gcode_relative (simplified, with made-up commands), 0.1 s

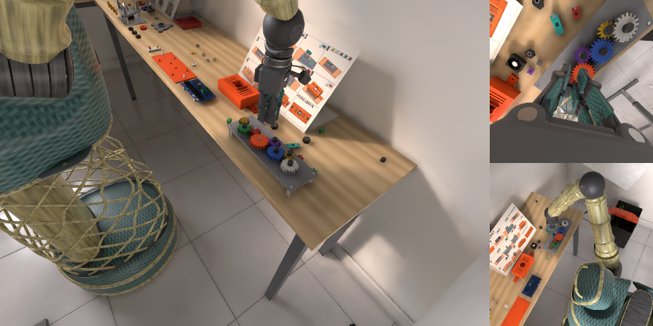R 529 -392 142, 0 -1 -100, -89 -46 0, 15. Base. Camera 128 -789 568, 42 50 -75, 81 -58 7

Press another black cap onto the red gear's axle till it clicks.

G91 G1 X-2.4 Y2.1 Z-5.3 A0.1 B0.5 C0.3 S0.0
